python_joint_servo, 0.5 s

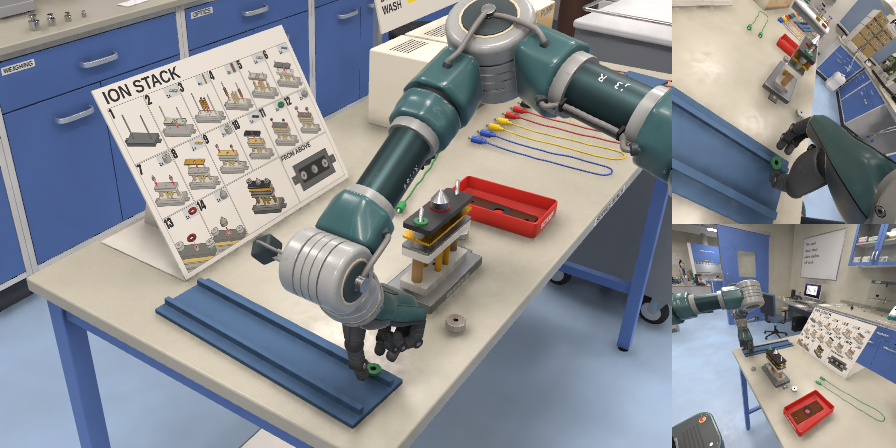R joints 103 24 -123 108 -86 99 2, 438 -132 36, 0 -3 -100, -22 -97 3, 32, tips 15 23 125, 24 70 125, 6 71 125, -10 40 66, -21 39 59. Torso joints 676. Base. Camera 167 528 636, 38 -78 -50, -90 -44 0
arm.servo_j([1.793, 0.426, -2.143, 1.882, -1.496, 1.729, 0.036])
arm.gripper.move(0.032)
arm.move_thumb(0.015, 0.023, 0.125)
arm.move_index(0.024, 0.070, 0.125)
arm.move_middle(0.006, 0.071, 0.125)
arm.move_ring(-0.010, 0.040, 0.066)
arm.move_little(-0.021, 0.039, 0.059)
torso.move(0.676)
base.move(0.000, 0.000, 0.000)

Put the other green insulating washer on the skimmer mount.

arm.servo_j([1.772, 0.420, -2.153, 1.872, -1.514, 1.716, 0.042])
arm.gripper.move(0.029)
arm.move_thumb(0.015, 0.026, 0.124)
arm.move_index(0.024, 0.067, 0.125)
arm.move_middle(0.006, 0.068, 0.125)
arm.move_ring(-0.009, 0.040, 0.066)
